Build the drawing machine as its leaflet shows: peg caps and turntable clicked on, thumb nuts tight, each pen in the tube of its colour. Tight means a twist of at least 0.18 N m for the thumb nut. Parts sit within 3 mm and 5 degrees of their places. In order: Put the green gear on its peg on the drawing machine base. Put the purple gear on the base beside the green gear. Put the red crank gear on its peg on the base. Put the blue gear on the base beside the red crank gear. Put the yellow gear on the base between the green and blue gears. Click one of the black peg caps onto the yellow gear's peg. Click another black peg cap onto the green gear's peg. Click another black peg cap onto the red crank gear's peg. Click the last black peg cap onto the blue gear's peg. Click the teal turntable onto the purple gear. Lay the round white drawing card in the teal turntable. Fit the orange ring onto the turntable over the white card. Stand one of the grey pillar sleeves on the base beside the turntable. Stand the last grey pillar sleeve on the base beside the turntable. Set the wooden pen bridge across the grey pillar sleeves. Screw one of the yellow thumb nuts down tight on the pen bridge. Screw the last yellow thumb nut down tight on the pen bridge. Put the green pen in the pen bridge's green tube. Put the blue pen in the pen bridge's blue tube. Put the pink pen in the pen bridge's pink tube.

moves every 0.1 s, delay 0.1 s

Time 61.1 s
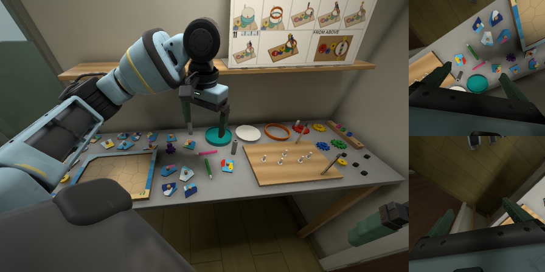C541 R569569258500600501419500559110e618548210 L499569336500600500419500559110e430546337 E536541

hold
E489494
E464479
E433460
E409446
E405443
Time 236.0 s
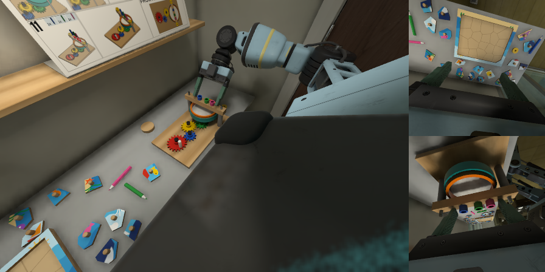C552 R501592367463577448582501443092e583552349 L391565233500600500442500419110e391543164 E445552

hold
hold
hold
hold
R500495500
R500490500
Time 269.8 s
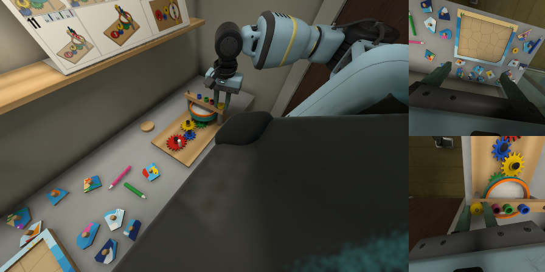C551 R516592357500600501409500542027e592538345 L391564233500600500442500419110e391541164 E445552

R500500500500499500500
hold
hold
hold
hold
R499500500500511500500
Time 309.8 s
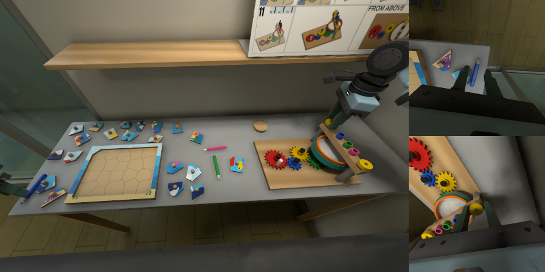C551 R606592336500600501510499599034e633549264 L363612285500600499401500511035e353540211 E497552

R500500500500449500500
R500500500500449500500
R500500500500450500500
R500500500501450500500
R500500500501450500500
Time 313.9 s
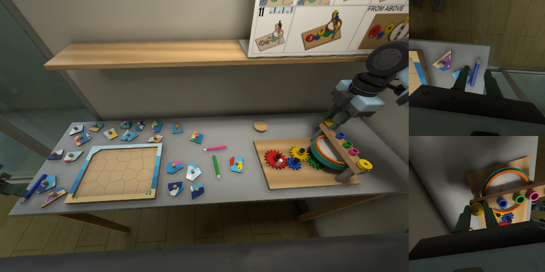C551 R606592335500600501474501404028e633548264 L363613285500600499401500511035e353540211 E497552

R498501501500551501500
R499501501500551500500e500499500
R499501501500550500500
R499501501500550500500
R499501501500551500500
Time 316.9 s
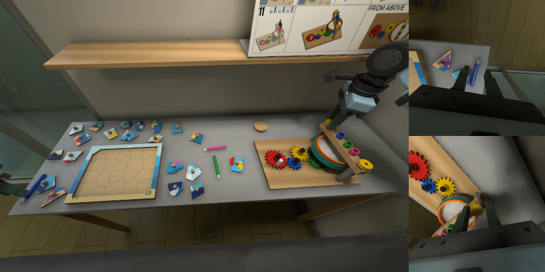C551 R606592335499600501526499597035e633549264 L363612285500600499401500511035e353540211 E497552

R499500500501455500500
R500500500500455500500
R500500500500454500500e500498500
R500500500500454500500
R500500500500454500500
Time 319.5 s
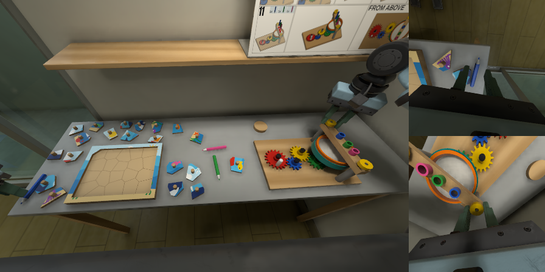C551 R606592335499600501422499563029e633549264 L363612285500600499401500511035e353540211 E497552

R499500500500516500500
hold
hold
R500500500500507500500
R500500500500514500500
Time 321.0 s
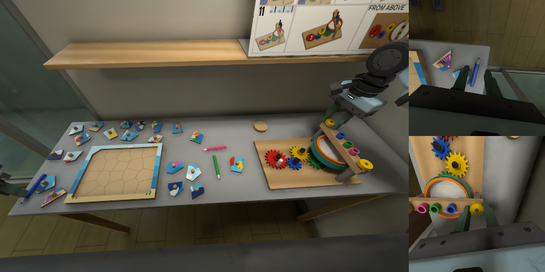C551 R606592335499600501468499595029e633548264 L363612285500600499401500511035e353540211 E497552

hold
hold
R500500500500511500500
R500500500500521500500
R500500500500517500500
hold
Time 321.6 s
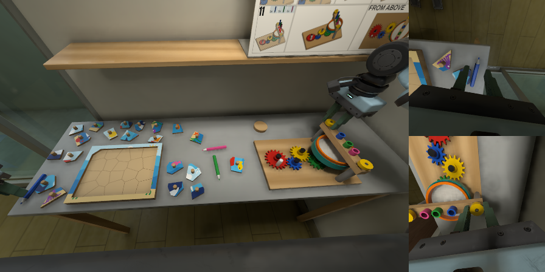C551 R606592335499600501487499599029e633549264 L363612285500600499401500511035e353540211 E497552

hold
R500500500500512500500
R500500500500522500500
R500500500500516500500
hold
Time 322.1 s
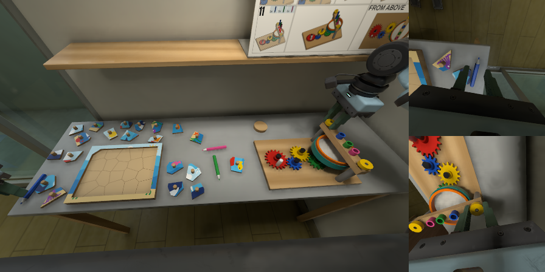C551 R606592335499600501508499600027e633549264 L363612285500600499401500511035e353540211 E497552

R500500500500501500500
hold
R500500500500503500500
R500500500500512500500
R500500500500521500500
R500500500500516500500
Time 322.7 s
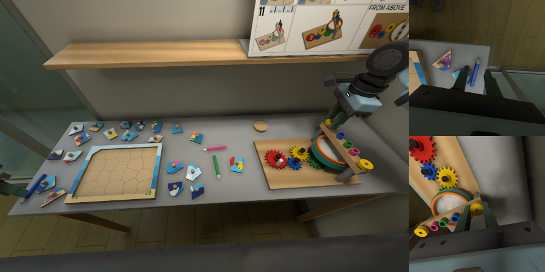C551 R606592335499600501527499596027e633549264 L363612285500600499401500511035e353540211 E497552

hold
hold
R500500500500502500515
R500500500500501500507
hold
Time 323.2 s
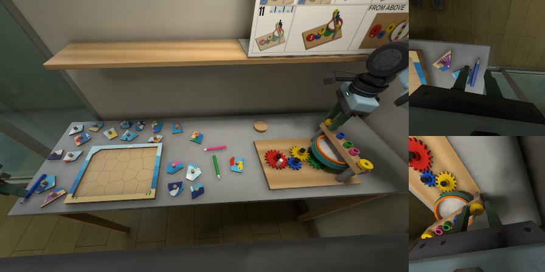C551 R606592335499600501529499596036e633550264 L363612285500600499401500511035e353540211 E497552

hold
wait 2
R500500500500480500500e500496501
R500500500500460500500
R500499500500452500500
R500499500500451500500
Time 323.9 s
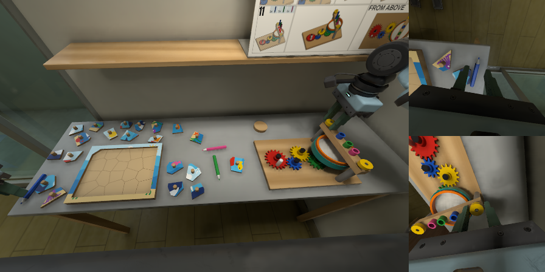C551 R606592335499600501491499600034e633549264 L363612285500600499401500511035e353540211 E497552

R500500500500451500500
R500500500500452500500e500496501
R500500500500452500500
R501499500500451500500
R500500500500452500500
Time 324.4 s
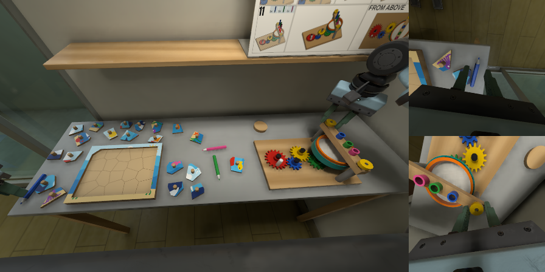C551 R606592335499600501411499545034e633548264 L363612285500600499401500511035e353540211 E497552

R500500500500455500500
R500500500500471499500
hold
hold
hold
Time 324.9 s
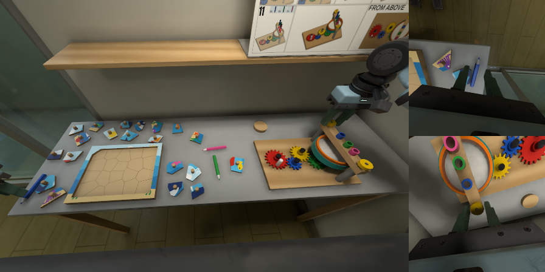C551 R606592335500600501400500504034e633548264 L363612285500600499401500511035e353540211 E497552

R500493500
R498486499
R491484494499499500500
R482488488497499500500
R470495480495499501500e498498503
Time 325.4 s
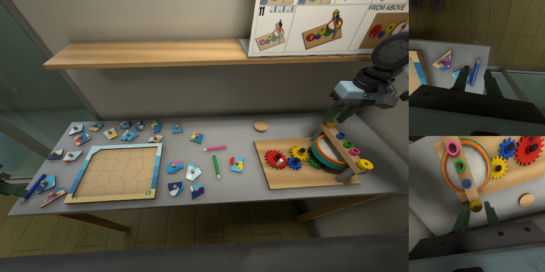C551 R602586333500600499400500503034e633547265 L363612285500600499401500511035e353540211 E497552

R461502473494498501500e498500503
R457506470493498500500e496501506
R456507469493498500500
R457506470493498500500
R456507470493498500500
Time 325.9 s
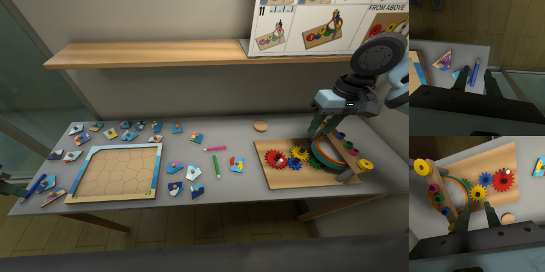C551 R579588317500599488400500499034e630548268 L363612285500600499401500511035e353540211 E497552

R455507470493498500500
R456506470493498500500e484504518
R456506470493498501500e483496519
R457506470493498501500e481496520
R459506473493498500500
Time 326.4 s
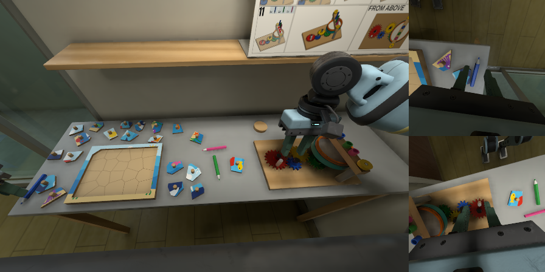C551 R558592302501597476400500496034e622549278 L363612285500600499401500511035e353540211 E497551

R459507477494498500500
R461509487494498500500
R462511498494498500500
R462513511493498500500
R462516521493498500500e459506522
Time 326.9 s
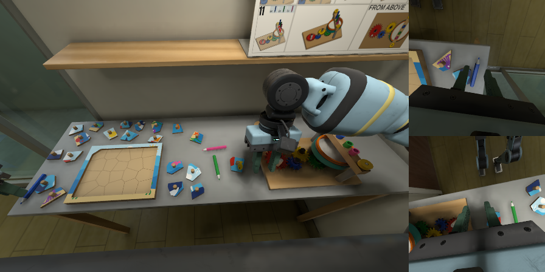C551 R536596296503594465400500492034e604554291 L363612285500600499401500511035e353540211 E497552

R463517526494498500500e456497521
R462517529495498500500e453497519
R463517529495498499500
R466518527495498499500
R476518519496499500500
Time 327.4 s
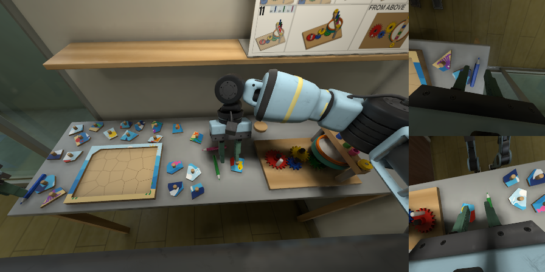C551 R515605310505588454401500488034e578556300 L363612285500600499401500511035e353540211 E497552

R486516512
R494510506500500500500
hold
hold
hold
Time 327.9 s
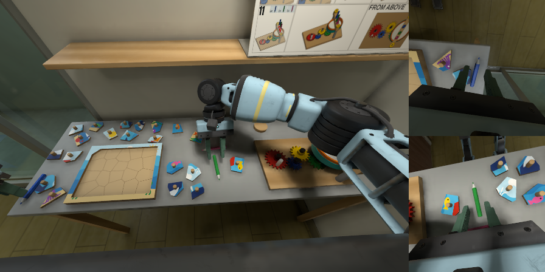C551 R510611315506587451401500487034e571558301 L363612285500600499401500511035e353540211 E497552

R501507499500499501490
R500515499501498501500
R500517499
R500514499
R501509499
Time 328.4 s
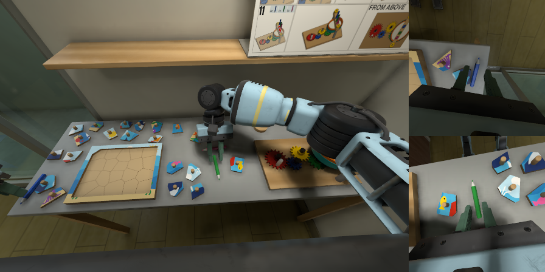C551 R510617314506587452401499486024e571561300 L363612285500600499401500511035e353540211 E497552

R500503500
hold
hold
R500500500500500500476
hold
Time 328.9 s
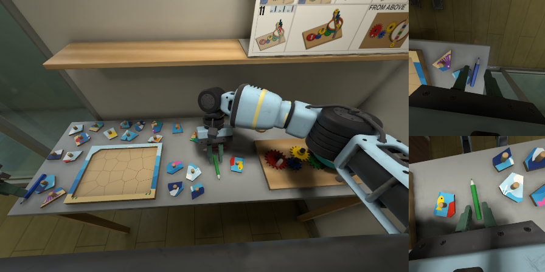C551 R510618314506587452401499486013e571562300 L363612285500600499401500511035e353540211 E497552

hold
hold
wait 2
R500496500
R502491500500499500500
R508483498504497500500e513487501
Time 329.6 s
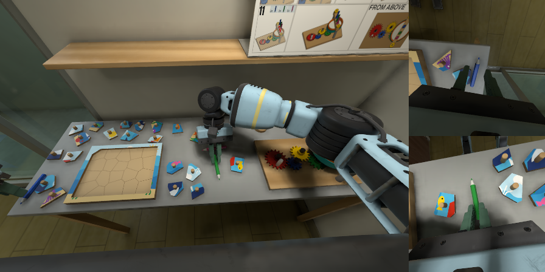C551 R510616314506587452401499485011e572561300 L363612285500600499401500511035e353540211 E497552

R516476495507495501500e525481500
R524474493511493502500
R529477491514492503500
R531478490515491504500
R532477491514490505500
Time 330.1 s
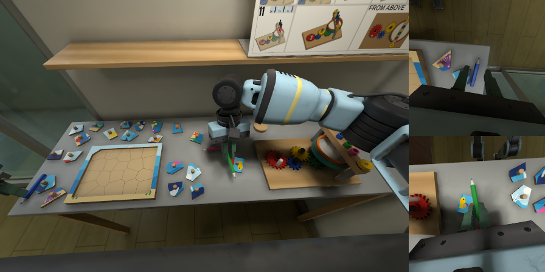C551 R525602309507597477405499470011e591551297 L363612285500600499401500511035e353540211 E497552

R531477491514490505500
R531477490514490505500
R531477490514490506500
R530477491514490506500
R530476490514490507500
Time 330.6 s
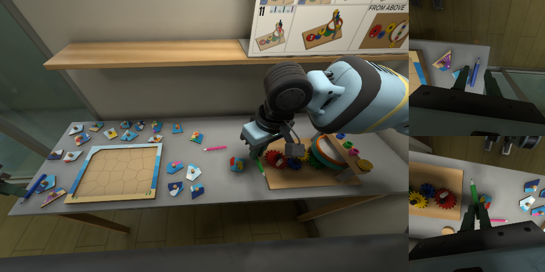C551 R542590304497600505412500452011e615545285 L363612285500600499401500511035e353540211 E497552

R530477491513491508500e542488460
R531479494513491508500
R533483498513490508500
R535487504512490509500
R537490508512490510500
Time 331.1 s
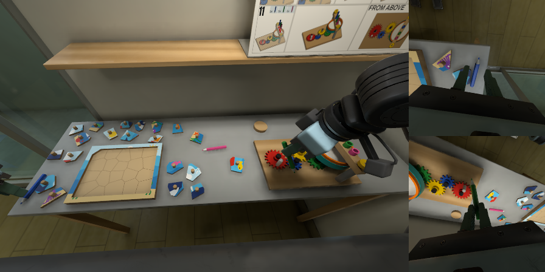C551 R560580303479594527422501437011e637542257 L363612285500600499401500511035e353540211 E497552

R537492509512490511500
R538492509512490511500
R538492509511491511500
R538492509511491511500
R537491509511490512500
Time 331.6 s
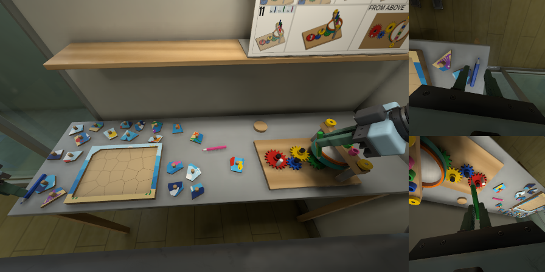C551 R578576307457581539433501425011e646540223 L363612285500600500401500511035e353540211 E497552

R537491509510490512500
R538491508510490512500e500502476
R538491508510490513500e499505486
R536491508509490513500e500505495
R534493507508491512500
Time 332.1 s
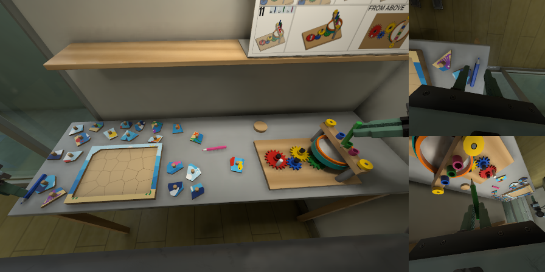C551 R600570312430558542449501414011e646540212 L363612285500600499401500511035e353540211 E497552

R527496505507493510500
R518501503504495507500
R509502502502497504500
hold
hold
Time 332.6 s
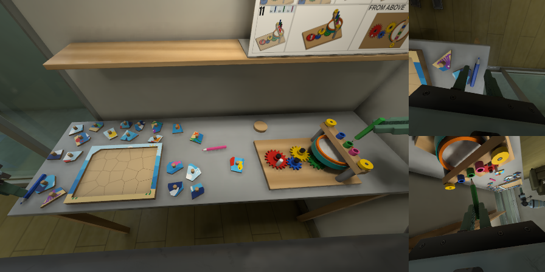C551 R607570313422549540455502411011e646541214 L363612285500600499401500511035e353540211 E497552

hold
hold
R498501500499500498500
R496503501497500496500
R496504502497500495500
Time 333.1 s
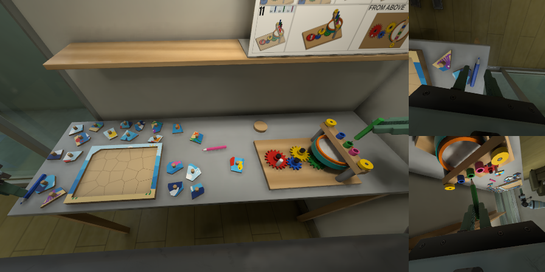C551 R607571313424552539455501411011e646541215 L363612285500600499401500511035e353540211 E497552

R496504502497500495500
R497505502497500494500
R498506501497500494500
R498506501498500495500
R498505501498500496500
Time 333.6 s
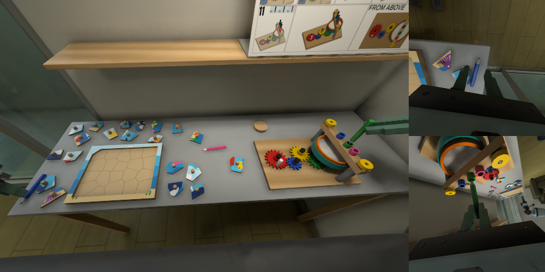C551 R605574314430562536455502411011e646541217 L363612285500600499401500511035e353540211 E497552

R498505501498500496500
R499504500
R500503500
R501502500
R500501500
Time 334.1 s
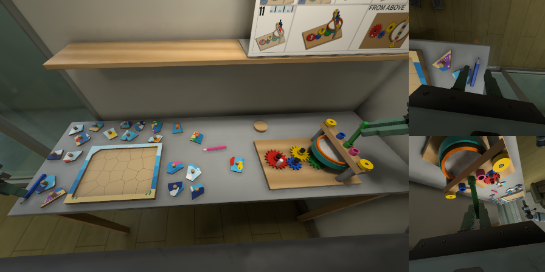C551 R605576314432564535455501411011e646541218 L363612285500600499401500511035e353540211 E497552

hold
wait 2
R501501500
R502503499
R502503499
R500503499
